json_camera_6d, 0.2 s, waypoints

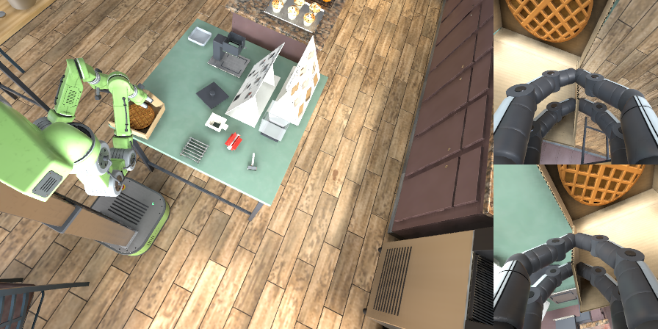R -500 -318 1269, 4 1 100, -75 -66 3, 0, tips 18 -5 145, 18 5 145, -18 6 145, -18 -7 146. L -666 -379 1272, 3 1 100, -100 -1 3, 0, tips 18 4 145, 18 -5 145, -18 -5 145, -18 8 146. Base. Camera 2064, 11 -37 -92
{"right": {"position": [-0.500, -0.318, 1.269], "rotation": [-0.658, 0.753, 0.016, -0.752, -0.658, 0.033], "gripper": 0.000, "thumb": [0.018, -0.005, 0.145], "index": [0.018, 0.005, 0.145], "middle": [-0.018, 0.006, 0.145], "ring": [-0.018, -0.007, 0.146]}, "left": {"position": [-0.666, -0.379, 1.272], "rotation": [-0.014, 1.000, -0.012, -0.999, -0.013, 0.034], "gripper": 0.000, "thumb": [0.018, 0.004, 0.145], "index": [0.018, -0.005, 0.145], "middle": [-0.018, -0.005, 0.145], "ring": [-0.018, 0.008, 0.146]}, "base": [0.000, 0.000, 0.000]}

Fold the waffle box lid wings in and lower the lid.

{"right": {"position": [-0.504, -0.309, 1.273], "rotation": [-0.648, 0.759, 0.072, -0.760, -0.650, 0.015], "gripper": 0.000, "thumb": [0.018, 0.018, 0.131], "index": [0.018, -0.028, 0.122], "middle": [-0.018, -0.027, 0.122], "ring": [-0.018, 0.029, 0.122]}, "left": {"position": [-0.665, -0.368, 1.278], "rotation": [-0.029, 0.999, 0.036, -0.998, -0.031, 0.055], "gripper": 0.000, "thumb": [0.018, -0.019, 0.131], "index": [0.018, 0.028, 0.122], "middle": [-0.018, 0.028, 0.122], "ring": [-0.018, -0.028, 0.122]}, "base": [0.000, 0.000, 0.000]}
